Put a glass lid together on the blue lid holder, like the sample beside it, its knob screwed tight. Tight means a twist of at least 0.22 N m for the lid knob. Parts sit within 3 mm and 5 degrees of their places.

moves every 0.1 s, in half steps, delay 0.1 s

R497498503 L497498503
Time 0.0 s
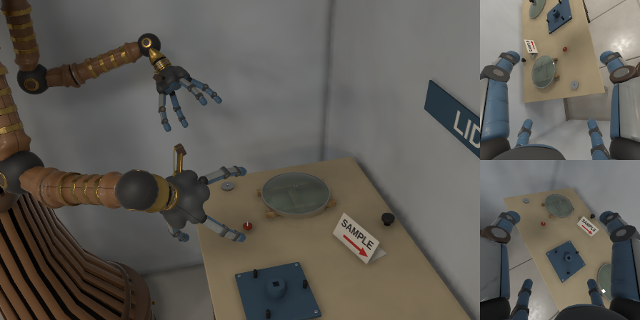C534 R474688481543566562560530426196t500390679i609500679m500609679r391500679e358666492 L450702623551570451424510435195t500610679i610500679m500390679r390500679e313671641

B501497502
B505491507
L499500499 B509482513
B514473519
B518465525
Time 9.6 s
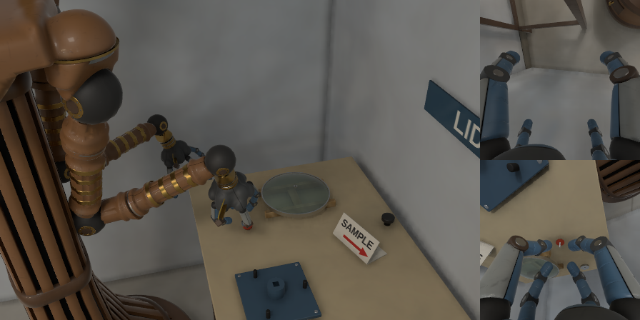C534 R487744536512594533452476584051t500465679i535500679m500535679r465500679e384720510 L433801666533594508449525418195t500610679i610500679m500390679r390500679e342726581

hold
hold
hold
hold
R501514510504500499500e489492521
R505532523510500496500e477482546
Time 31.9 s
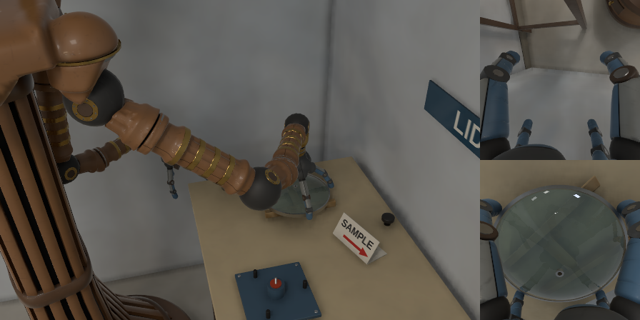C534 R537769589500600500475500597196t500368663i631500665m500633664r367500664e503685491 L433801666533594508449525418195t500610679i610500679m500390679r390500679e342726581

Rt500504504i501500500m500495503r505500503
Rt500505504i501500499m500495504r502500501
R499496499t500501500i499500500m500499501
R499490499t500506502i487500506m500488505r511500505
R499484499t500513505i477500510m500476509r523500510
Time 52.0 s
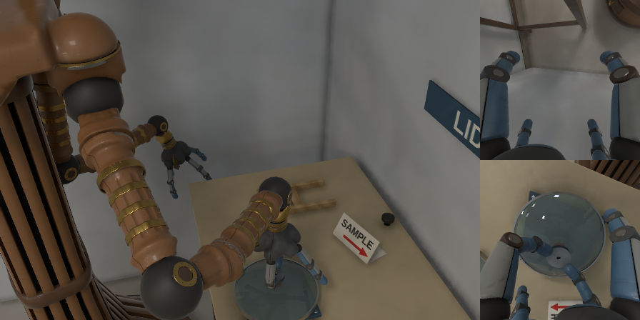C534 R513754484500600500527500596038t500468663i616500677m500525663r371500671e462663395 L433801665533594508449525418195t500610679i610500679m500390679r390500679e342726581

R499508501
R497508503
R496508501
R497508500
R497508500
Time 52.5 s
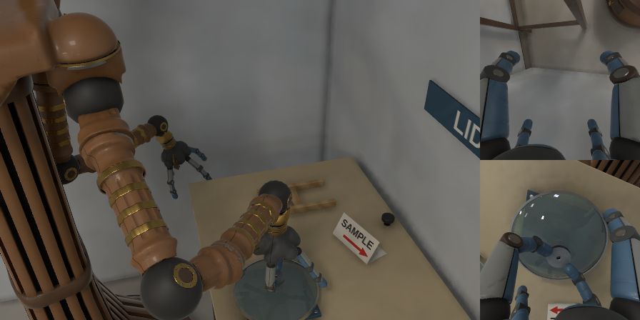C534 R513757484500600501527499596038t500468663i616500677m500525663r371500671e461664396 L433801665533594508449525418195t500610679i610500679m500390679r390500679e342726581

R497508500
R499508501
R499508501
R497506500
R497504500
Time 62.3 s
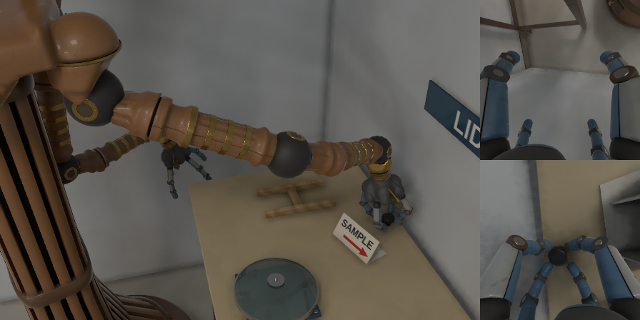C534 R607768553523597505418516555054t500463679i536500679m500536679r464500679e519657486 L433801665533594508449525418195t500610679i610500679m500390679r390500679e341726581

hold
Rt500505500r505500500
Rt500505500i495500500m500495500r505500500
Rt500505500i495500500m500495500r505500500
Rt500499500i495500500m500495500r501500500
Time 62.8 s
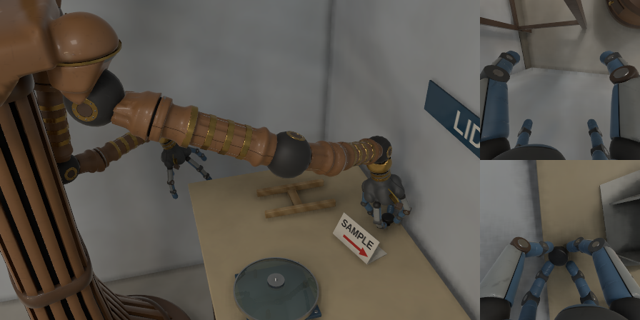C534 R607768553523597505418516555040t500471679i530500679m500530679r470500679e519657486 L433801665533594508449525418195t500610679i610500679m500390679r390500679e341726581

R497492500t500498500i495500500m500498500
R496486498t500503499i497500499m500497499r504500498
R493478498t500508497i494500496m500493496r510500496e506484495
R490470498t500510496i490500494m500489494r514500494
R487454498i489500494m500489494
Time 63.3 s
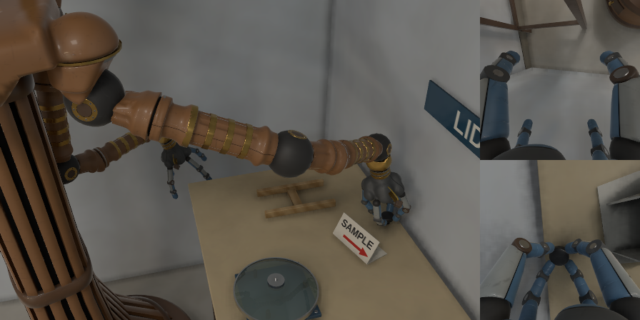C534 R607764553523597505418517555036t500472678i526500678m501527678r471501679e521654483 L433801665533594508449525418195t500610679i610500679m500390679r390500679e341726581

R482434495501500501500t500508497
R474420489i490500496m499490496
R458420478e508454438
R445430467e503458429
R434446455500498503500e494468419
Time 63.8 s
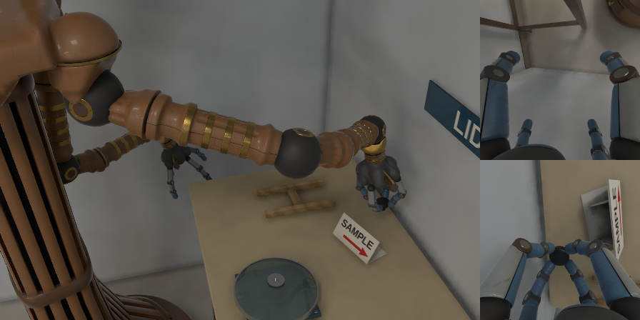C534 R598745548523597505418517555036t500472679i526500678m500527678r471501679e522643465 L433801665533594508449525418195t500610679i610500679m500390679r390500679e341726581

R426468446498490504500e485476416
R422486441496478504500e482486424
R420494440494470505500e478484425
R420498440494464508500
R423496440494460508500
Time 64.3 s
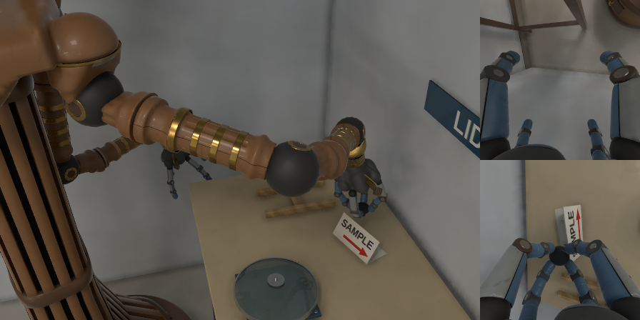C534 R579740534521598506409517539036t500472679i526500678m501527678r471501679e518638445 L433801665533594508449525418195t500610679i610500679m500390679r390500679e342726581

R422496439495458507500
R420496440495458507500e470476435
R420498440494460505500e471472442
R420496440494460505500e468470442
R420496440497458506500
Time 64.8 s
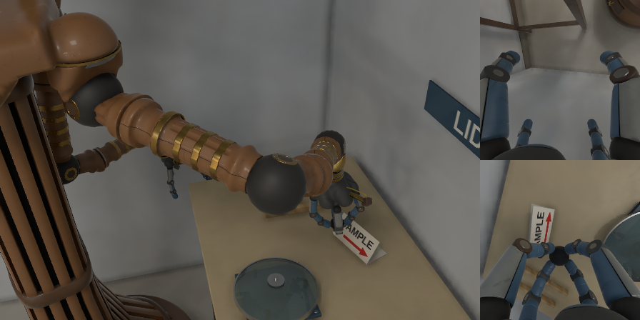C534 R555740516513599508401513496036t500472679i526500678m500527678r471501679e507630422 L433801665533594508449525418195t500610679i610500679m500390679r390500679e342726581

R422496439498458507500
R422498439498458507500
R423498440497460506500
R422500441498460504500e458470452
R422502441501460504500e457470456
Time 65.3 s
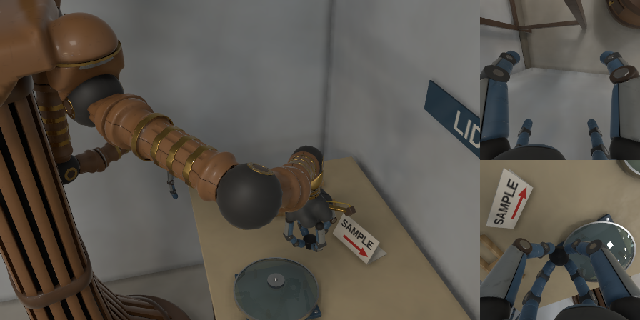C534 R534740499506599510410509458036t500472679i526500678m500527678r471501679e495622406 L433801665533594508449525418195t500610679i610500679m500390679r390500679e342726581

R422508441500462506500e457470456
R426514446500470503500
R433518453500482503500
R446516462500492503500t500509496i491500496r513498494
R463512474
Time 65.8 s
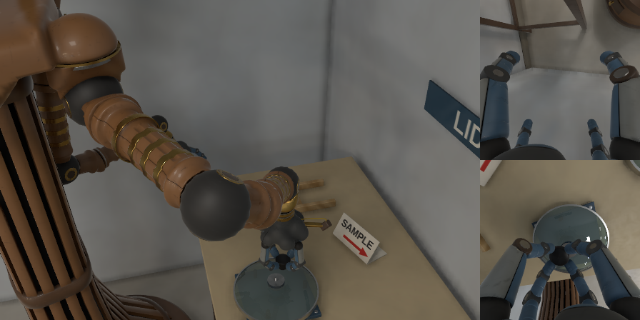C534 R515744485501599511422508438035t500472679i526501678m500527678r471501679e482618395 L433801665533594508449525418195t500610679i610500679m500390679r390500679e342726581

R478506485
hold
hold
hold
R496500498500490500500
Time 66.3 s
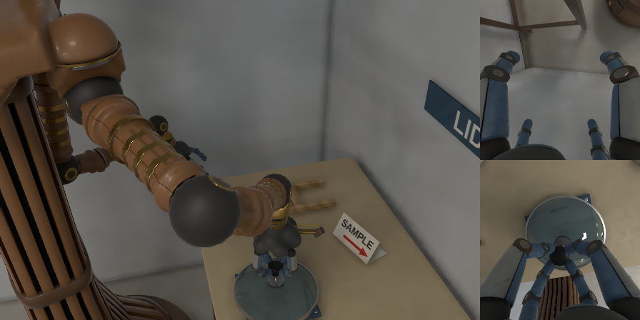C534 R513745483501599511422507438035t500472679i526501678m500527678r472501679e480619394 L433801665533594508449525418195t500610679i610500679m500390679r390500679e342726581

R496504496499476499500
R497506497499468499500
R499506501500464497500
R500506500500464497500
R499506501500464497500
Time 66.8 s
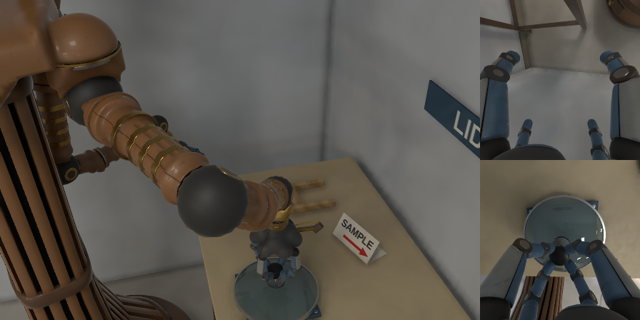C534 R513747482499599510444508418035t500472679i526501678m500527678r472501679e484615397 L433801665533594508449525418195t500610679i610500679m500390679r390500679e342726581

R496508501500472500500
R497508500500488500500
R497506500
R497508500
R497506500
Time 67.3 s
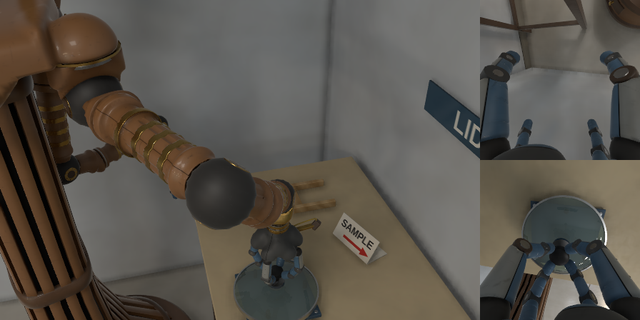C534 R513749482498599510455509411035t500472678i526501678m500527678r472501678e486614398 L433801665533594508449525418195t500610679i610500679m500390679r390500679e342726581

R497498500
hold
hold
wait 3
R494498500500508500500
R494498500500518500500
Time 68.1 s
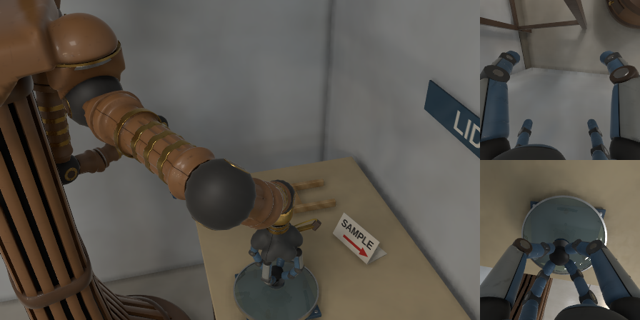C534 R513749482499599511452509412035t500472678i526501678m501527678r472501679e486615398 L433801665533594508449525418195t500610679i610500679m500390679r390500679e342726581

R494498500500532500500
R493498501500546500500
R493498501499558501500
R493498501499568501500
R493500501500576500500t501509496i492501496
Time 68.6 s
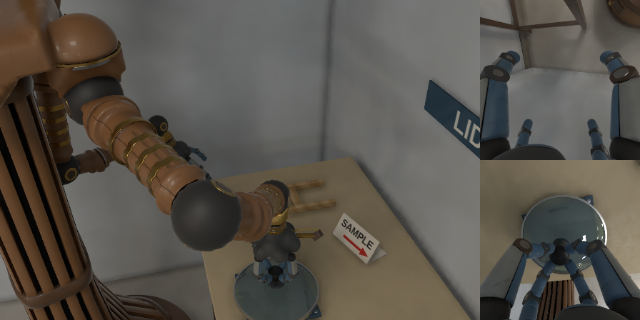C534 R513749482503599510418508443035t500472678i526500678m501527678r472501678e479624393 L433801665533594508449525418195t500610679i610500679m500390679r390500679e342726581

R491500502500582500500e453574481
R493498504500584500500e455576487
R493500504500584500500e461576495
R494500505499584501500e465578500
R494500505499584501500e469580507
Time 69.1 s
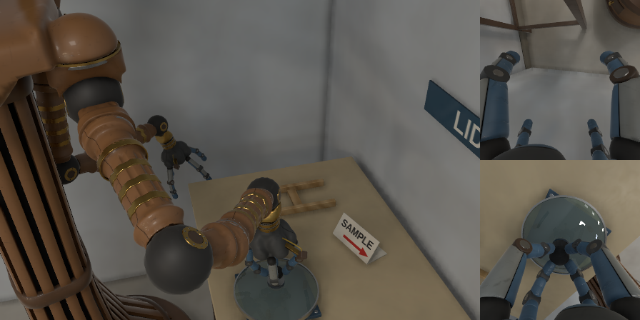C534 R512749482509599506401509511035t500472678i526501678m501527678r472501678e468639389 L433801665533594508449525418195t500610679i610500679m500390679r390500679e342726581

R494500505500584500500e470576511
R496500504500584500500e470578517
R496500504499584501500
R497500506499584501500
R497500506499584499500
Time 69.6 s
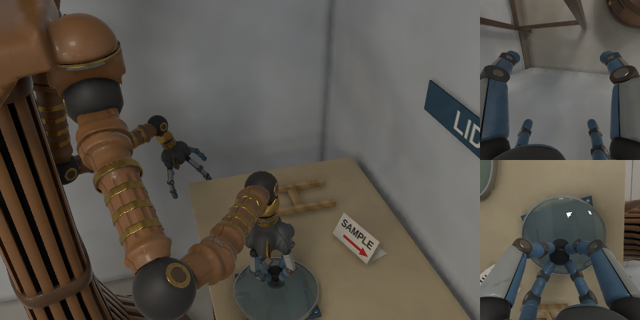C534 R512749483510599497439508579035t500472678i526501678m501527678r472501678e459660393 L433801665533594508449525418195t500610679i610500679m500390679r390500679e342726581

R497500506499584499500e473578536
R498500504500582500500
R498500504500580500500e502536526
R498500504499580501500e536488507
R500500503499580501500e552462498
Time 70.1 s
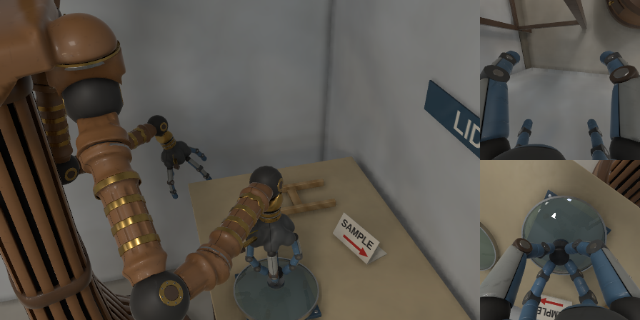C534 R512749483504599490521509597035t500472678i526501678m500527678r472501678e457676401 L433801665533594508449525418195t500610679i610500679m500390679r390500679e342726581

R500500503500580500500e553450495
R499500501500582500500e548448494
R499500501500582500500e528474498
R500500500500582500500e511494500
R500500500501584501500e506496500
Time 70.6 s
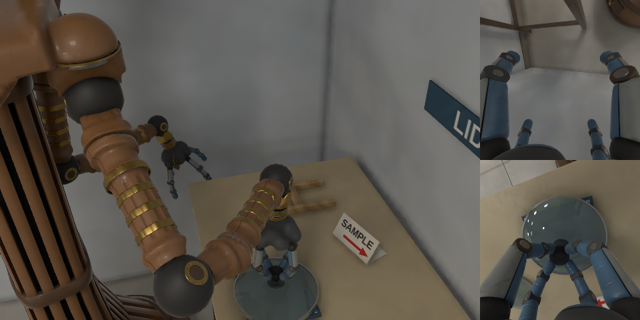C534 R513749483497599489580509560035t500472678i526501678m500527678r472501678e466667400 L433801665533594508449525418195t500610679i610500679m500390679r390500679e342726581

R500500500500584500500e497504500
R499500499500582500500e492506500
R499498499500582500500e486508497
R499500499501582499500e486504494
R499500499501582499500e483506494
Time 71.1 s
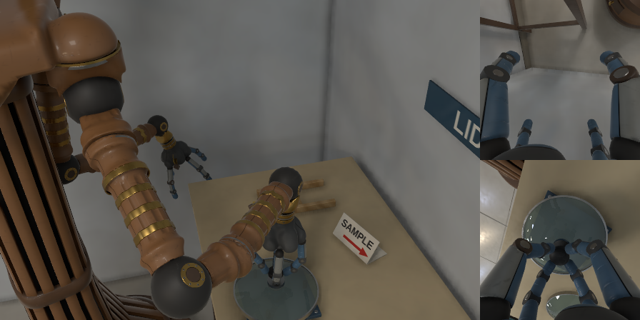C534 R513749483490599496597509476035t500473678i526501678m501527678r472501678e464668399 L433801665533594508449525418195t500610679i610500679m500390679r390500679e342726581

R497498497500584500500e483504494
R497500497500584500500e479506492
R496500498500582500500e479502489
R496498498500582500500e478502491
R496500498500582500500e482490487
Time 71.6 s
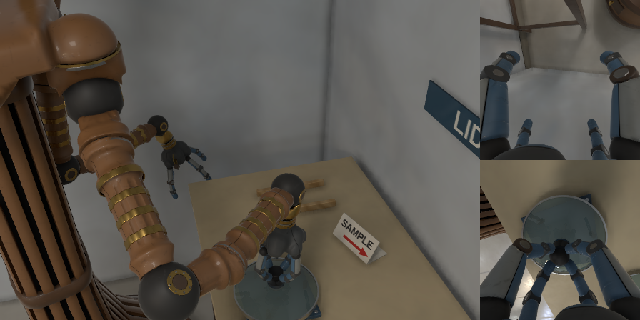C534 R513749483490599504550508414035t500473678i527501678m501527678r472501678e458669397 L433801665533594508449525418195t500610679i610500679m500390679r390500679e342726581

R496500498500580500500e475504490
R496498498500554500500
hold
hold
Rt501507497i493500497m500491496r510499496
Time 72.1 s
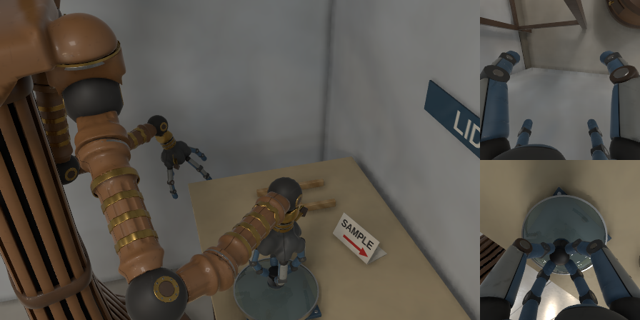C534 R513749482492599507512508401035t500472678i527501678m501527678r472501678e454670396 L433801665533594508449525418195t500610679i610500679m500390679r390500679e342726581

R496500501501494499500t500503499i497500499m500496499r504499499e504490496
R496500501501484499500t500499500i501500500m500501500r499500500e520468490
R497500500501474499500t500499500i501500500e533448486
R497500500500450494500t500498500i502500500m500502500r498500500
R496500501502426490500t500498500i502500500m500502500r498500500e536448492
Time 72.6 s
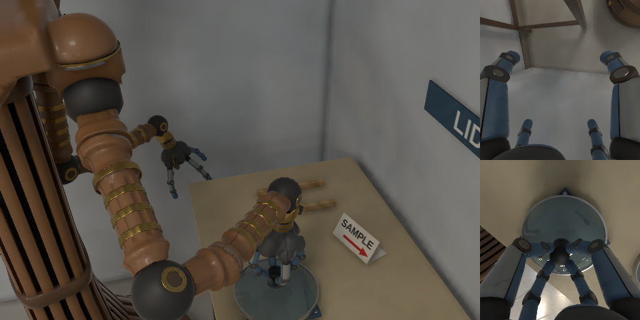C534 R513749482493600507528509404038t500470679i528501678m501528678r471501679e458663394 L433801665533594508449525418195t500610679i610500679m500390679r390500679e342726581

R496500501502410490500t500496500i504499500m500506500r495500500
R497498503499398490500t500496500i505499500e547436498
R496498504499394490500
R497498503499394493500m499502500
R496498501497402494500e549434509
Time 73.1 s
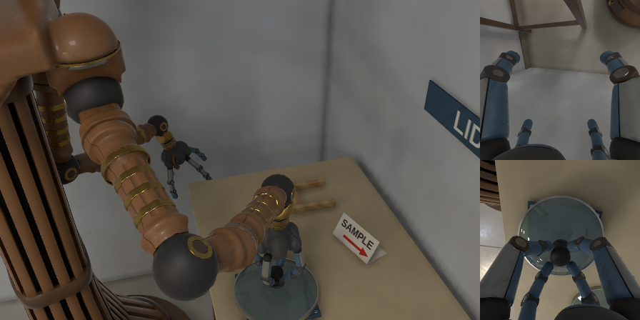C534 R513750483498600502594503466049t500466679i534500678m501534678r466501679e470647393 L433801665533594508449525418195t500610679i610500679m500390679r390500679e342726581

R496498501497408494500r499499500e541448512
R496498501499406496500e529462511
R497498500500400500500
R497496500500394500500
R499496501500394500500
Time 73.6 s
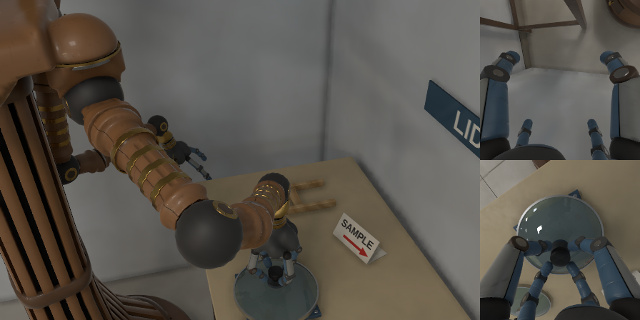C534 R512750483501600500575500566049t500466679i534500679m500534678r465500679e483629397 L433801665533594508449525418195t500610679i610500679m500390679r390500679e342726581

R499498501500394500500e548432532
R497498500500394500500
R497496500500394500500
R497496500500394500500
R497498500500392500500e545436549
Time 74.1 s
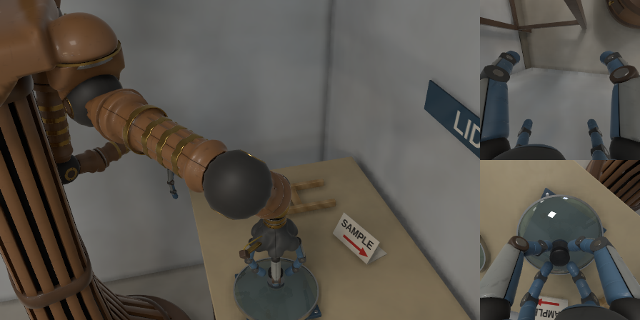C534 R513750483500600500492500600049t500466679i534500679m500534678r465500679e493614404 L433801665533594508449525418195t500610679i610500679m500390679r390500679e342726581

R497498500500392500500
R499496501499394499500
R497496500499394499500
R497498500500398500500
R497498500499404501500e530462554
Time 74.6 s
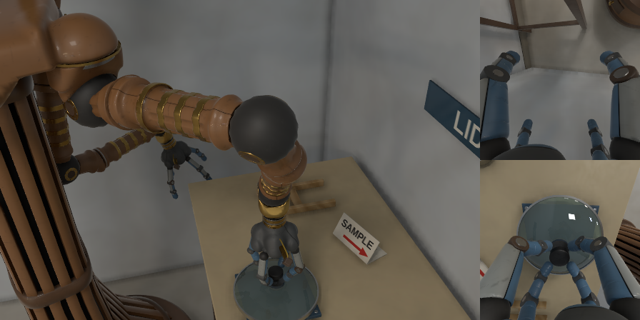C534 R513750483501600500406500535049t500466679i534500679m500534678r465500679e506596421 L433801665533594508449525418195t500610679i610500679m500390679r390500679e342726581

R497496500499406501500e517482533
R497498500500408500500e507494513
R497498500501408499500e503500506
R497498500500406500500e501504501
R497498500499408499500e501504501
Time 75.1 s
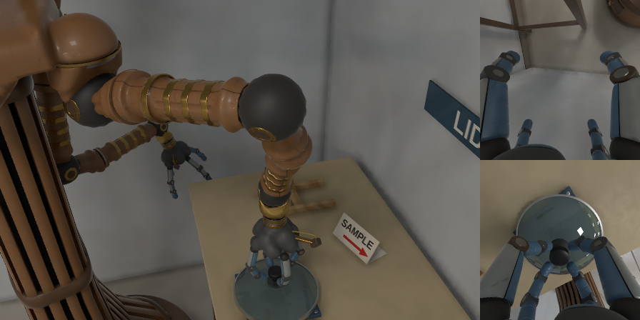C534 R513750483500600500415500447049t500466679i534500679m500534678r465500679e508593425 L433801665533594508449525418195t500610679i610500679m500390679r390500679e342726581

R499498501500408500500e501502501
R497498503500408500500e501502501
R497498503500426500500e501502501
R497498500500462500500
hold
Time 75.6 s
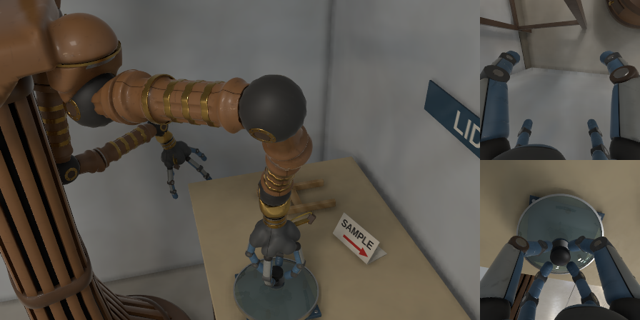C534 R513750483500600500469500405049t500466679i534500679m500534678r465500679e508593425 L433801665533594508449525418195t500610679i610500679m500390679r390500679e342726581

hold
R497498500500504500500t500502500i499500500m500499500r502500500e495510488
R497498500500506500500t500505500i496500500m500496500r505500500e491518481
R497498500501508499500t500505500e488520478
R497498500500514497500t500505500i496500500m500496500r505500500e486520472
